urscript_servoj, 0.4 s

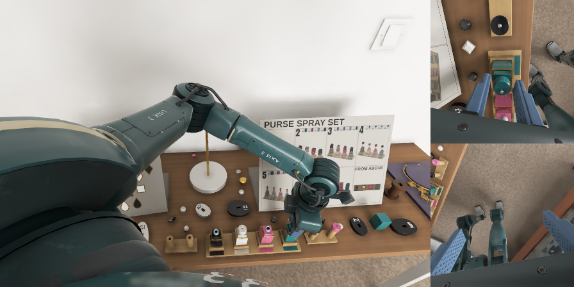R joints -21 137 35 115 -49 77 -137, 373 -242 413, 0 0 -100, 0 -100 0, 110. L joints 77 25 -104 94 -105 73 -166, 431 75 88, 0 1 -100, -86 -51 -1, 32. Torso joints 449. Base. Head 42 42. Camera 91 56 624, 55 50 -67, 67 -74 0
servoj([-0.3634, 2.3836, 0.6049, 2.0158, -0.8479, 1.3424, -2.3851]) # right
rq_move(0) # right
servoj([1.3370, 0.4287, -1.8077, 1.6479, -1.8273, 1.2703, -2.8955]) # left
rq_move(180) # left
set_torso([0.449])
set_base([0.000, 0.000, 0.0000])
set_head([0.7331, 0.7326])

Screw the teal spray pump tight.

servoj([1.3251, 0.4311, -1.7883, 1.6464, -1.8336, 1.2857, -2.6985]) # left
set_head([0.7318, 0.7326])
